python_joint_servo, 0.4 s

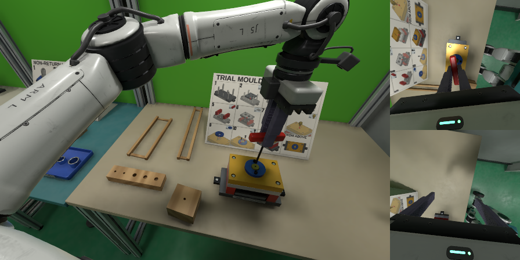R joints 113 56 -98 89 -77 101 -66, 481 -341 224, 0 0 -100, -99 -16 0, 128. L joints 106 2 -90 64 -76 98 -1, 496 -26 223, 0 0 -100, -91 -42 0, 17. Torso joints 374. Base. Camera 149 32 503, 71 29 -64, 38 -93 0
right.servo_j([1.967, 0.979, -1.704, 1.559, -1.351, 1.769, -1.148])
right.gripper.move(0.128)
left.servo_j([1.855, 0.032, -1.563, 1.126, -1.319, 1.710, -0.025])
left.gripper.move(0.017)
torso.move(0.374)
base.move(0.000, 0.000, 0.000)

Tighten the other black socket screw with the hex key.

left.servo_j([1.879, 0.019, -1.618, 1.070, -1.283, 1.679, 0.795])
left.gripper.move(0.000)
